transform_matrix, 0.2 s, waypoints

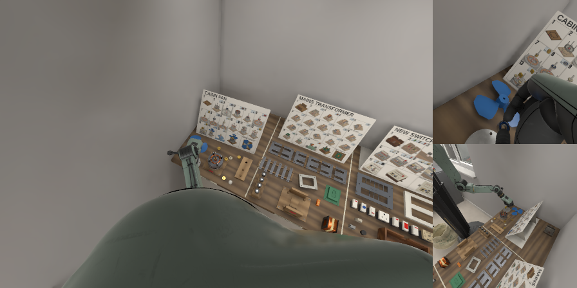R 643 -40 73, 6 9 -99, 87 -49 1, 7, tips 23 37 129, 24 72 130, 8 54 75, -13 51 67. Base. Head -17 57. Camera 96 -21 1001, 52 -16 -84, -30 -95 0
matrix: 0.485 0.873 0.056 0.643 0.868 -0.488 0.090 -0.040 0.106 0.005 -0.994 0.073; gripper: 0.007; thumb: 0.023 0.037 0.129; index: 0.024 0.072 0.130; middle: 0.008 0.054 0.075; ring: -0.013 0.051 0.067
base: 0.000 0.000 0.000
head: -0.302 1.001

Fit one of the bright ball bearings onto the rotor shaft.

matrix: 0.560 0.827 0.052 0.619 0.823 -0.562 0.079 -0.080 0.095 -0.002 -0.996 0.105; gripper: 0.000; thumb: 0.023 0.042 0.127; index: 0.025 0.068 0.129; middle: 0.008 0.054 0.076; ring: -0.013 0.050 0.068
